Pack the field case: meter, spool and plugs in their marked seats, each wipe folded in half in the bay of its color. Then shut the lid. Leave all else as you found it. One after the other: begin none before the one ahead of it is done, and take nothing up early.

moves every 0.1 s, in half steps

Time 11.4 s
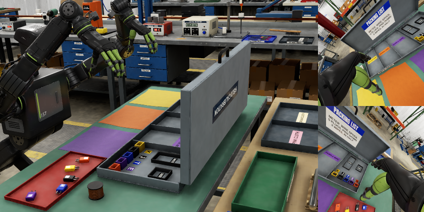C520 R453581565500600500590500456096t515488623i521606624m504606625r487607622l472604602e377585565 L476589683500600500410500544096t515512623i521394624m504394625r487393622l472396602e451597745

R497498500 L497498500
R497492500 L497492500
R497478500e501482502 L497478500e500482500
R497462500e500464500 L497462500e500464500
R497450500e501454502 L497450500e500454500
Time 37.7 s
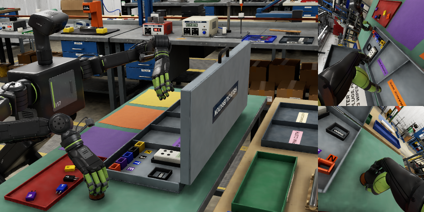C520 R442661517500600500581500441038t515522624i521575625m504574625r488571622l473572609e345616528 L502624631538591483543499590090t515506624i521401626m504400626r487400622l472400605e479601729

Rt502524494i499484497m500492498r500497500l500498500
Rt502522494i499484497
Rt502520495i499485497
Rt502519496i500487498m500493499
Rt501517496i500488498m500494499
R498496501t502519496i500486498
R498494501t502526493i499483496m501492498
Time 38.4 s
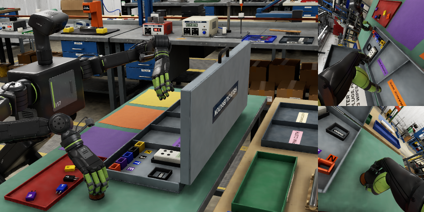C520 R442661517500600500581500441038t515521624i521575625m504574625r488568622l473571609e345616528 L502624631538591483543499590090t515506624i521401626m504400626r487400622l472400605e479601729

R498488501t502527493
R500478503t503528492i499481496m500490498r500499500l500498500
R500470503
R500456503t503526493
R500446503
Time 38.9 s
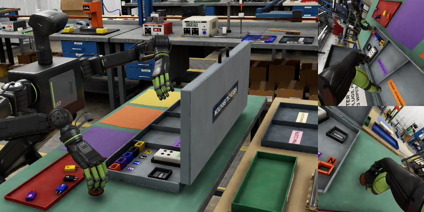C520 R442655517500600500580500441038t515521624i521575626m503573626r488567622l472569609e345615528 L502624631538591483543499590090t515506624i521401626m504400626r487400622l472400605e479601729

R505442506t502524493i499483496m501491497
R513446507t502523494i499484496m501492497
R527456514t501521495i500485497m501493498
R539468520
R555480528
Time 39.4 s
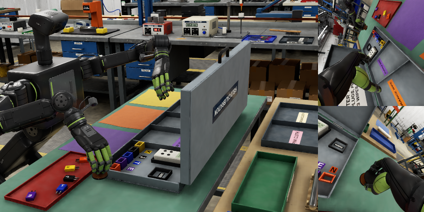C520 R447643519500600501581500441038t515521624i521574626m504573626r488567622l472569609e353612528 L502624631538591483543499590090t515506624i521401626m504400626r487400622l472400605e479601729

R566488532i499486497
R574492536t502521495
R577494536
R578496537
R578496537
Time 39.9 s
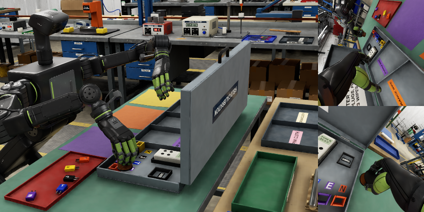C520 R467642528500600501581501441038t515521624i521574626m504573626r488567622l472569609e374612530 L503624631538591483543499590090t515506624i521401626m504400626r487400622l472400605e479601729

R578496537499500498500
R578498537
R574500536
R566504532
R551510526
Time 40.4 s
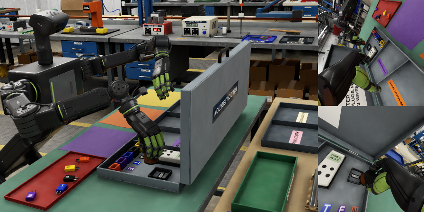C520 R488643537500600500581501441038t515521624i521574626m504573626r488567622l472569609e394611538 L503624632538591483543499590090t515506624i521401626m504400626r487400622l472400605e479601729

R535518518
R517528509
R505536503
R498532501
R498522501
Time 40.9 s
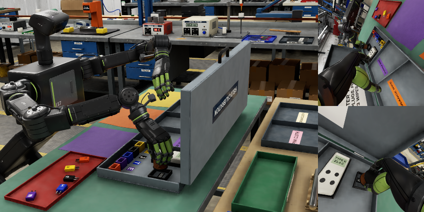C520 R493651540500600500581500441038t515521624i521574626m504573626r488567622l472569609e398614540 L503624632538591483543499590090t515506624i521401626m504400626r487400622l472400605e479601729

R498510501
hold
hold
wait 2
R497496500
R496496498
